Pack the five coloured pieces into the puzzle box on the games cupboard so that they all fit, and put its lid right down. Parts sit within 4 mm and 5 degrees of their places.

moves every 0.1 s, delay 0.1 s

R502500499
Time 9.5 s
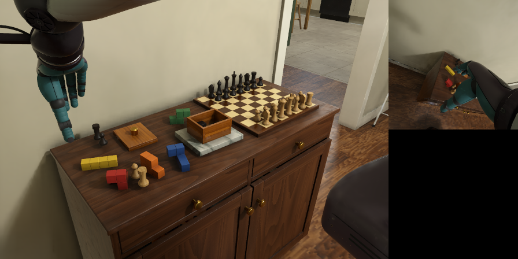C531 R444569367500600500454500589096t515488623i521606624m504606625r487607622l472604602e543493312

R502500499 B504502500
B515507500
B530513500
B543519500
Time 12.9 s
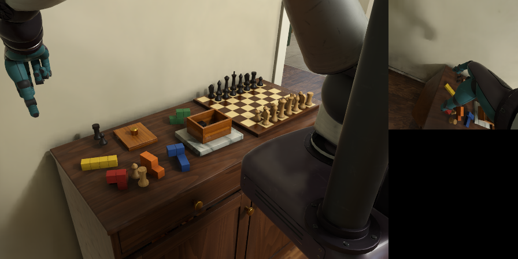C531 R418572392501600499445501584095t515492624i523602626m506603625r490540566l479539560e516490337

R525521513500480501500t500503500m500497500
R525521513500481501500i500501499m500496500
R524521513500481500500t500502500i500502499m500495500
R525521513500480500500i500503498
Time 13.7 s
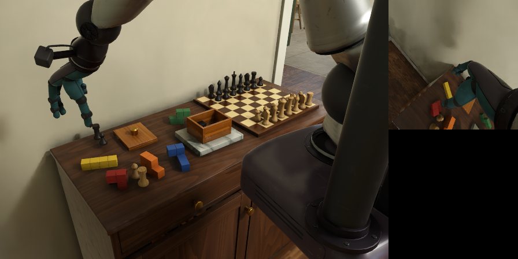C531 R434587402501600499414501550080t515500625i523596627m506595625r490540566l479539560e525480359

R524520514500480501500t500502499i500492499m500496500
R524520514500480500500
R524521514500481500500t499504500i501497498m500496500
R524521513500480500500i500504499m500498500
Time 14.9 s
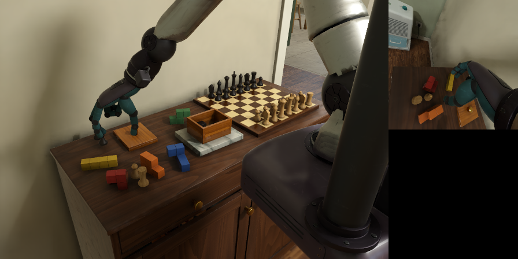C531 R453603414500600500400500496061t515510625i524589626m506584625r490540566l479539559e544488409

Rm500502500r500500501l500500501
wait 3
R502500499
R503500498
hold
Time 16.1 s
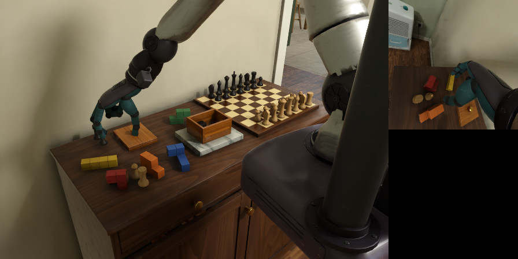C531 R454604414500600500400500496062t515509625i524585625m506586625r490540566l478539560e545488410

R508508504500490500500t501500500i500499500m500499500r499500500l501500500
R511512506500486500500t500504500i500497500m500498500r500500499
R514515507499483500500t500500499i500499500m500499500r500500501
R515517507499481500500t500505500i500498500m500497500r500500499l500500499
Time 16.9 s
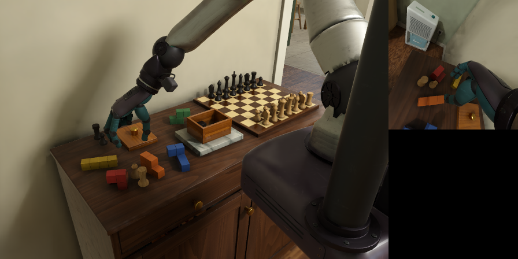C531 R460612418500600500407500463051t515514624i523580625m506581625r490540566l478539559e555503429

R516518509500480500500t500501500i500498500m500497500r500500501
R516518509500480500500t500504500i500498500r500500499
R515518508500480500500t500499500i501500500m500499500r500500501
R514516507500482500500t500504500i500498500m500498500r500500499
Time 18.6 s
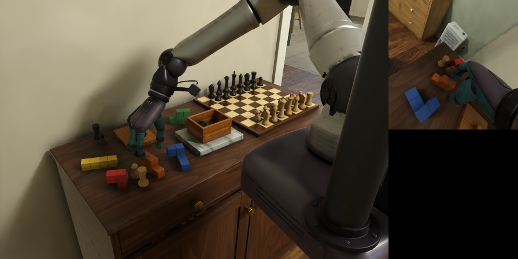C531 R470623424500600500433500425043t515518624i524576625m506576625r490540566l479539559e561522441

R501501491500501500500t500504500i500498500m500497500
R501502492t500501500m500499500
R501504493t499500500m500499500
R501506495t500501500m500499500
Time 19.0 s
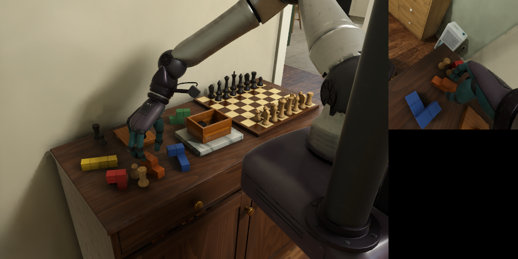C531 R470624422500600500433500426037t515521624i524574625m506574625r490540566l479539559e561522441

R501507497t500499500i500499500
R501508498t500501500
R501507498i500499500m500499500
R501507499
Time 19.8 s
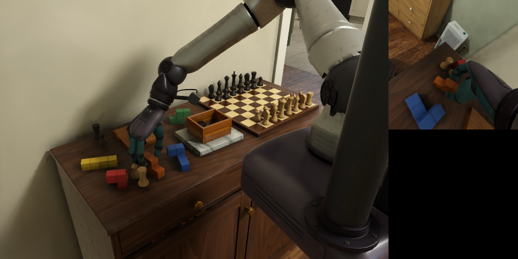C531 R470627421500600500433500426035t515522624i524572625m506572625r490540566l479539559e559524441

hold
hold
Rt500505500i500495500m500495500
hold
Rt500505500i500495500m500495500
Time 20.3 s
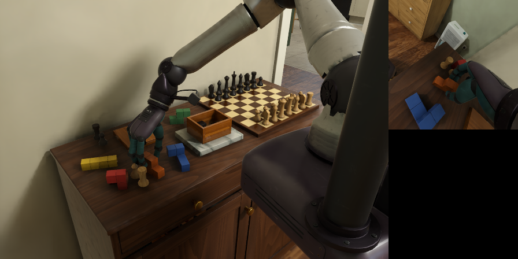C531 R470628421500600500433500426030t515524624i524570625m506569625r490540566l479539559e559524441

Rt500505500i500495500m500495500
Rt500504500i500495500m500495500
Rt500505500i500495500m500495500
Rt500502499i500499499m500499499
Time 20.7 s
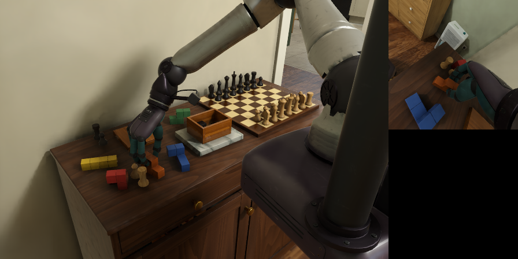C531 R470628421500600500433500426021t515528625i524564626m506564626r490540566l479539559e559524441

Rt500507498i499498499m500498499r500500499l500500499
Rt501511497i499496499m500496498r500500497l500500497
hold
Ri500494498m500494498r500500497l501501497
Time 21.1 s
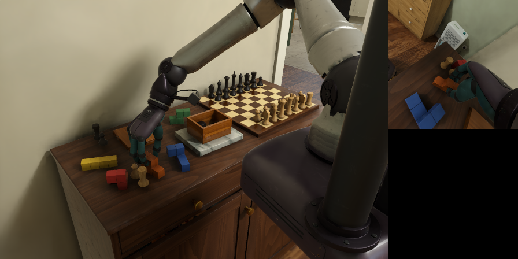C531 R470628421500600500433500426020t515530624i523564626m507564625r490540564l479539557e559524441

Rr500500497
Rl501501498
Ri499495499m499495498r500500497l500500498
hold
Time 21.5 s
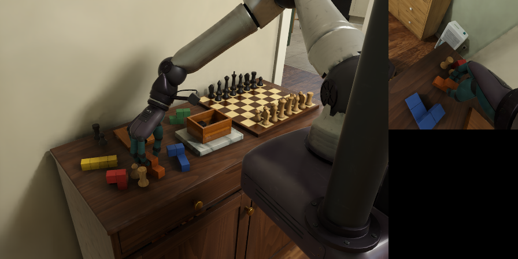C531 R470628421500600500433500426019t515529624i524564625m507564625r490540561l479540554e559524441

Rt501510497r500501497l500500498
hold
hold
R501498499r499501499l500501499
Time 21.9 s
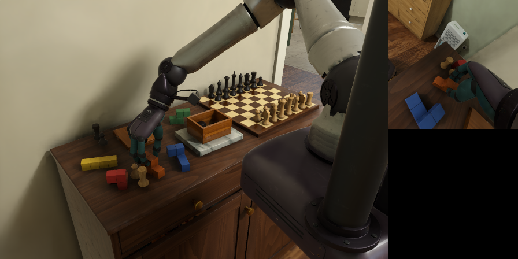C531 R470628421500600500433500426019t515529624i524564625m506564625r490541557l479540552e559524441

R501496499
R501491499
R501487498r500501499l500501499
R501481499
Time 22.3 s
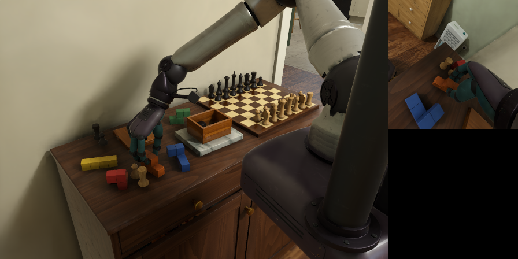C531 R470626421500600500433500426019t515529624i524564625m506564625r490541557l478541551e560523441

R501477499500501500500
R500473499500504500500
R501472499500507500500
R503472500500512500500
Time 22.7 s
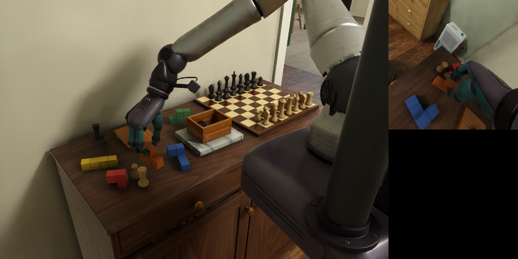C531 R470618420500600500431500428019t515529624i524564625m506564625r490542556l478542551e562518439

R505473502500516500500
R509476505500519500500
R512479508500520501500
R516483512500520501500
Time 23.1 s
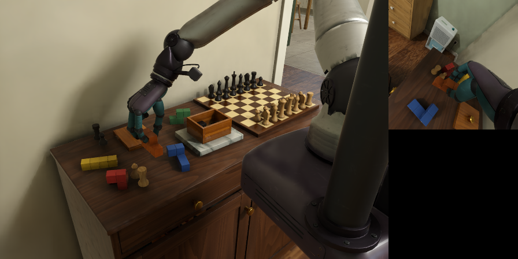C531 R471609422501600500419501442019t515529624i524564625m506564625r490542556l478542551e566509434

R519488514500520500500
R521493516500519500500
R521497516500519500500
R521499516500519500500
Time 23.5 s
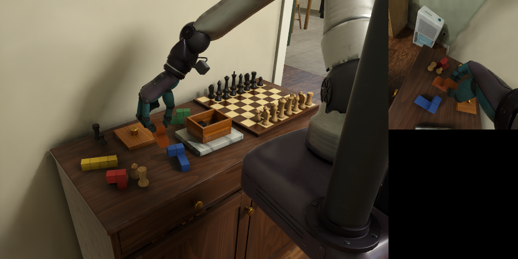C531 R477605427500600500407500462019t515529624i524564625m506564625r490542556l478542551e573501428

R522500516500520500500
R522500517500520500500
R522501518500520500500
R522501518500519500500
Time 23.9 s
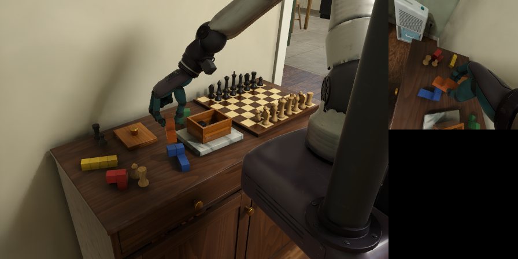C531 R484605433500600500401500485019t515529624i524564625m506564625r490542556l478542551e578496423

R522501517500519500500
R522501516501519500500
R521501516501520500500
R521500516501520500500
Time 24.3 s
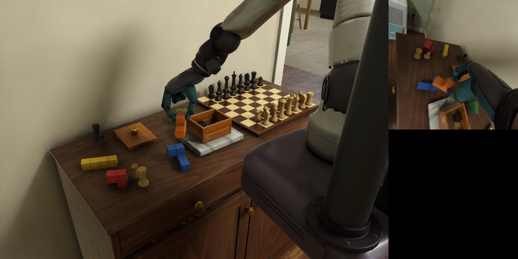C531 R491606439500600500400500507019t515529624i524564625m506564625r490542556l478542551e581492419

R522500516500520500500
R522500516500519500500
R522500516500519500500
R523500516500520500500
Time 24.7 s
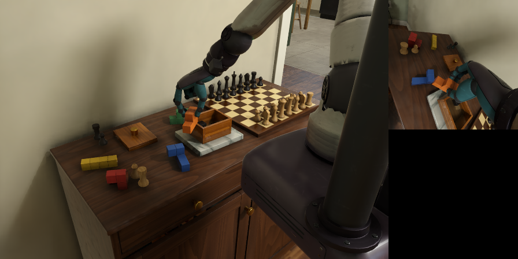C531 R498606445500600500405500531019t515529624i524564625m506564625r490542556l478542551e581487413

R523500517500520500500
R523500517501520500500
R522501517501519500500
R522501517501519500500
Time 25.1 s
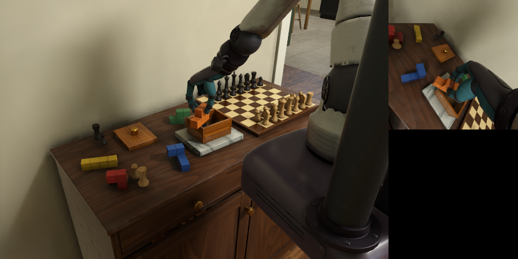C531 R506606451500600500415500552019t515529624i524564625m506564625r490542556l478542551e580484409

R522500517500519500500
R522501517500520500500
R522501516500520500500
R520501514500517500500
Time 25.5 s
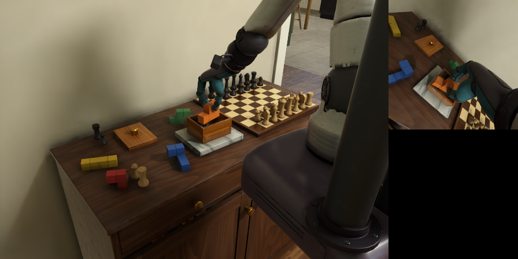C531 R513606457500600500429500570019t515529624i524564625m506564625r490542556l478542551e576481405

R518500511500514500500
R513500507500510500500
R509501504500507500500
R505501502
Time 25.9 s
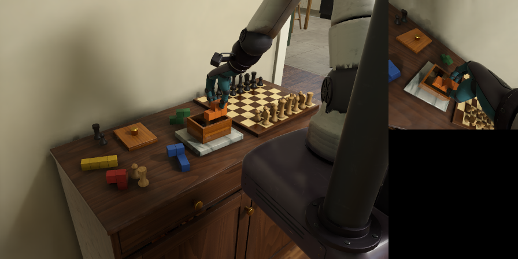C531 R518606461500600499441501581019t515529624i524564625m506564625r490542556l478542551e572479403

hold
hold
R502500499
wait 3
R502501498
R502502498
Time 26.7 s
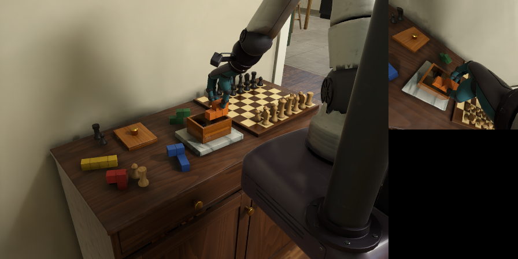C531 R518607461500600499443501582019t515529624i524564625m506564625r490542556l478542551e570479403

R502504497
R501505496
R502506496500501500500
R502506497
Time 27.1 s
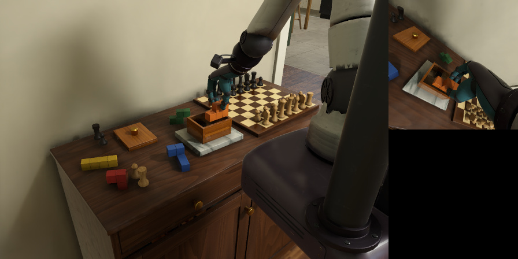C531 R518608461500600499443501582019t515529624i524564625m506564625r490542556l478542551e570480403

R502507498
R501507499
R501507499
R501506500
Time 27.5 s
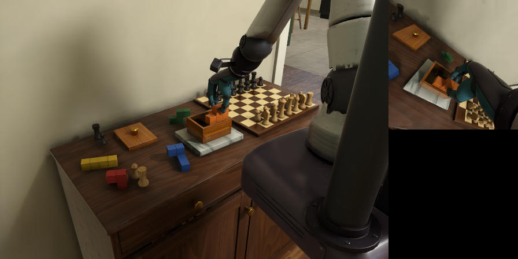C531 R519610460500600499443501582019t515529624i524564625m506564625r490542556l478542551e570481405

R501507499
R501507499
R502507499
R502507499
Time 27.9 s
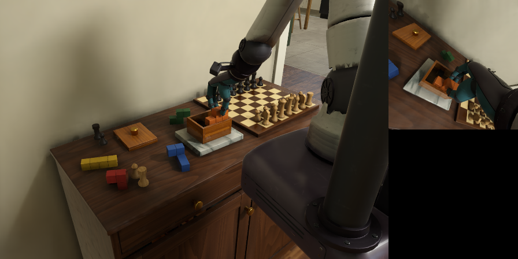C531 R518612460500600499443501582019t515529624i524564625m506564625r490542556l478542551e569482407

R502507499
R502507499
R502507499
R502506499
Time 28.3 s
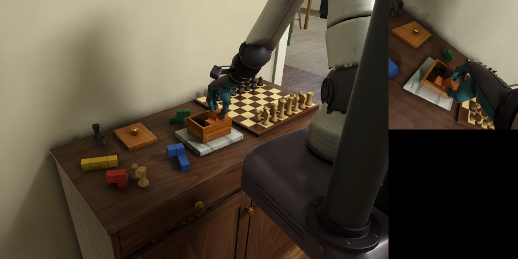C531 R519615461500600499443501582019t515529624i524564625m506564625r490542556l478542551e570483410

R502505499
R501504499
R501503499
hold
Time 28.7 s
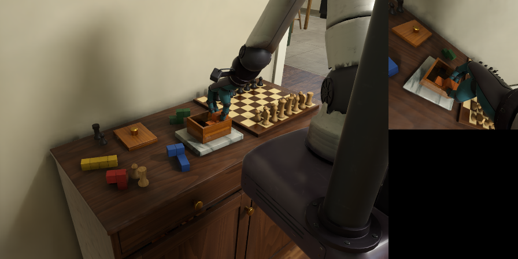C531 R519616461500600499443501582019t515529624i524564625m506564625r490542556l478542551e570485411

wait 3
R502501499
hold
R502502499
R502502499t500509498i499494498m500495498r500501500
R502503499
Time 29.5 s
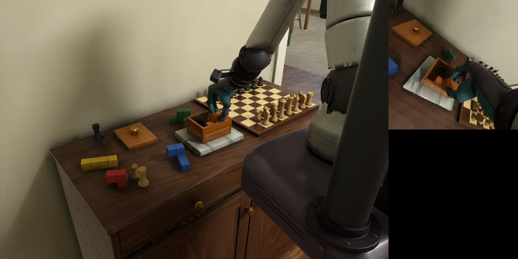C531 R519617460500600499443501582019t515529624i524564625m506564625r490542556l478542551e570485412

R501500499
hold
hold
hold
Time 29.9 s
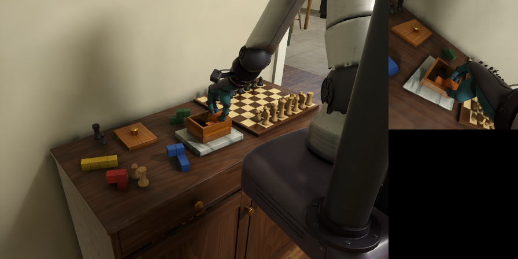C531 R519617460500600499443501582019t515529624i524563625m506563625r490543556l478542551e569485412

hold
hold
R502501499t500507498i499497499m500497499
Rt500502500i500499500m500499500
Rt500499500i500501500m500501500
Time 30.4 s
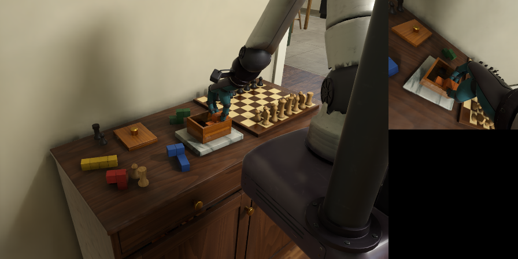C531 R519617460500600499443501582020t515529624i523564625m506564625r490543556l478542551e569485412

Rt500498500i500502500m500502500
hold
hold
Rt500498500i500503500m500503500r500499502l500498503
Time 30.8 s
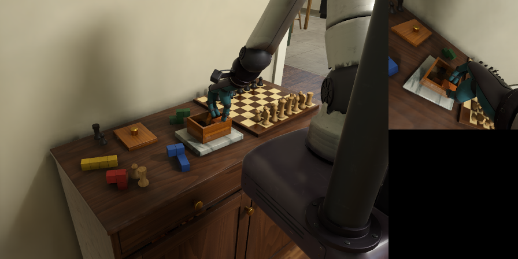C531 R519617460500600499443501582024t515527624i523566625m506566625r490543556l478542551e570485412

Rr500498506
Rr500499505l501498506
Rm500501500r500499503l501500504
Rr500500502l500500502
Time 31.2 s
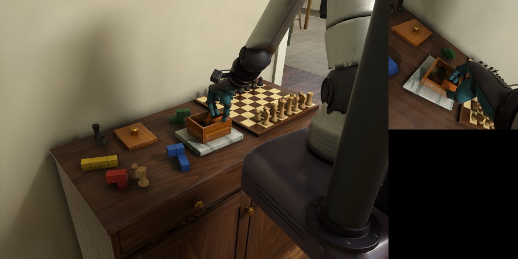C531 R519617460500600499443501582028t515525624i523568625m506568625r490541561l478540556e570485412

Rr500500502l500500502
Rr500500502
Rr500500502
Rr500500502l500500501
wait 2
R501499499r500499501l501499501
R501497499
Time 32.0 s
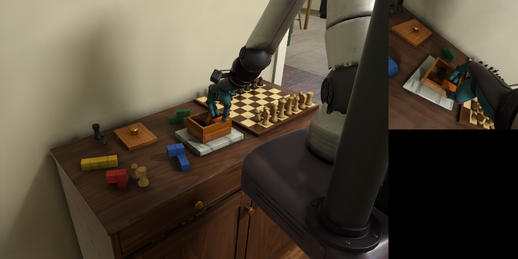C531 R519617460500600499443501582028t515525624i523568625m506569625r490541565l478540559e570485412

R500495497
R499494494
R496496489
R494498485
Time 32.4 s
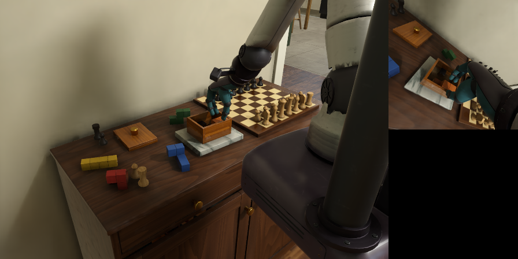C531 R518615459500600499443501582028t515525624i523568625m506569625r490540566l479539560e569484410

R492499482
R492500481
R492501481
R493503483
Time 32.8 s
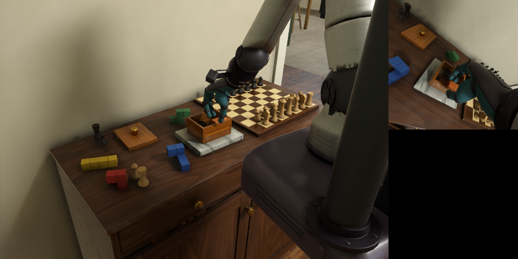C531 R515615454500600500443501582028t515525624i523568625m507569625r490540566l479539560e566482408

R495509487
R497513492
R499516496
R500514498
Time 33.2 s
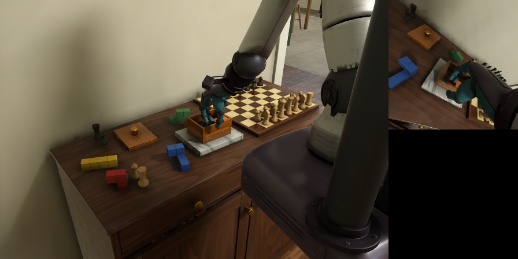C531 R513617450500600499443501582028t515525624i523568625m506569625r490540566l479539560e563483408

R501511499
R502507499
hold
hold
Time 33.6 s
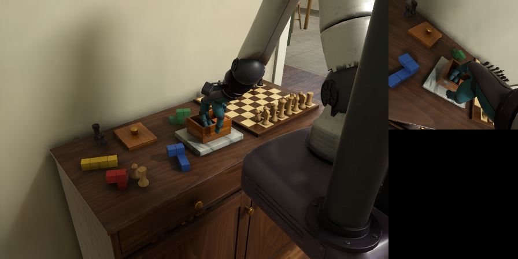C531 R513621450500600499443501582028t515525624i523568625m507569625r490540566l479539560e562486412

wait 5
R502501500
R503501500
hold
R503500500
R503500500
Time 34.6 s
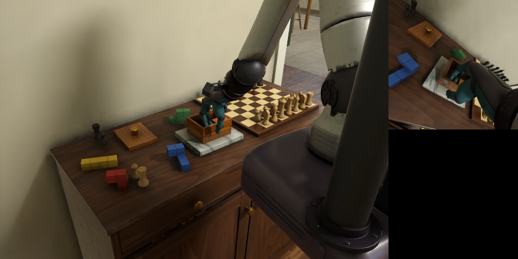C531 R514621450500600499443501582028t515525624i523568625m506569625r490540566l479539560e562486413

R503500500
R503501500
R503501500
R503501500
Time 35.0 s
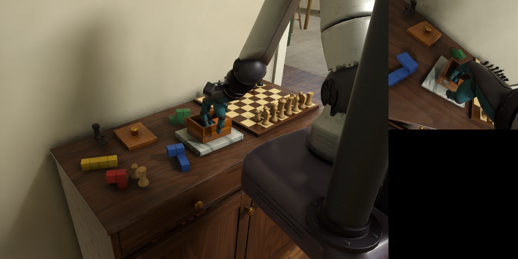C531 R514621450500600499443501582028t515525624i523568625m507569625r490540566l479539560e563486413

hold
R503501500
hold
R502501500
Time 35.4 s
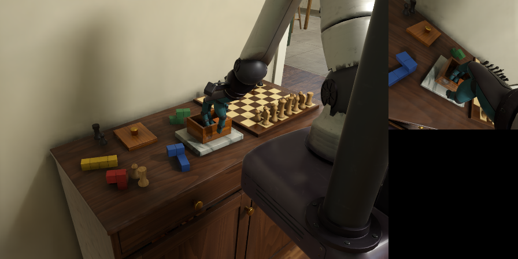C531 R515621451500600499443501582028t515525624i523568625m507569625r490540566l479539560e564486413

hold
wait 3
R501499500
hold
R501497500
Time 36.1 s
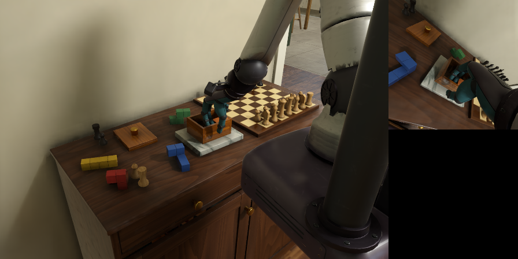C531 R515621451500600499443501582028t515525624i523568625m507569625r490540566l479539560e564486413

R501495499m499501500
R501492499
R501490499
R501489499
